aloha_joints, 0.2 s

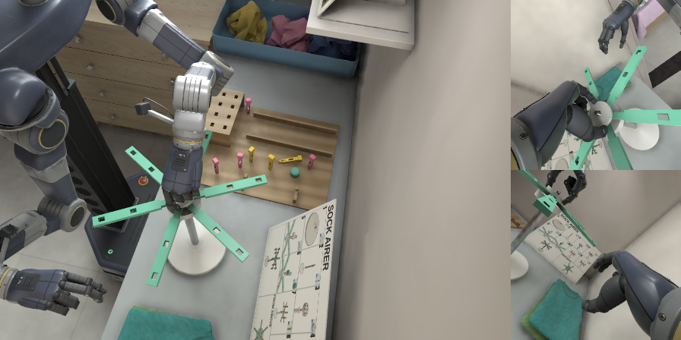R joints 105 18 -10 109 85 -108 -65, 255 -476 1047, 59 -2 -81, 80 21 57, 70, tips 15 4 125, 24 89 126, 6 89 125, -10 40 66, -21 39 60. L joints -21 71 -43 74 61 -88 -13, 387 -227 1118, 2 -2 -100, -1 100 -2, 33, tips 15 -13 124, 15 -77 125, 6 -45 62, -10 -42 56, -22 -42 51. Torso joints 627. Base. Camera 623 -575 1893, -10 50 -86, 97 25 3
[-0.360, 1.247, -0.752, 1.296, 1.061, -1.539, -0.230, 0.34, 0.015, -0.013, 0.124, 0.015, -0.077, 0.125, 0.006, -0.045, 0.062, -0.010, -0.042, 0.056, -0.022, -0.042, 0.051, 1.839, 0.315, -0.179, 1.902, 1.484, -1.887, -1.131, 0.73, 0.015, 0.004, 0.125, 0.024, 0.089, 0.126, 0.006, 0.089, 0.125, -0.010, 0.040, 0.066, -0.021, 0.039, 0.060, 0.627, 0.000, 0.000, 0.000]

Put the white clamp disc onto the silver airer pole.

[-0.358, 1.240, -0.754, 1.300, 1.058, -1.534, -0.231, 0.19, 0.016, -0.026, 0.123, 0.016, -0.065, 0.124, 0.006, -0.045, 0.062, -0.011, -0.042, 0.056, -0.021, -0.041, 0.052, 1.839, 0.315, -0.179, 1.902, 1.484, -1.887, -1.131, 0.74, 0.015, 0.004, 0.125, 0.024, 0.089, 0.126, 0.006, 0.089, 0.125, -0.010, 0.041, 0.066, -0.021, 0.039, 0.060, 0.627, 0.000, 0.000, 0.000]
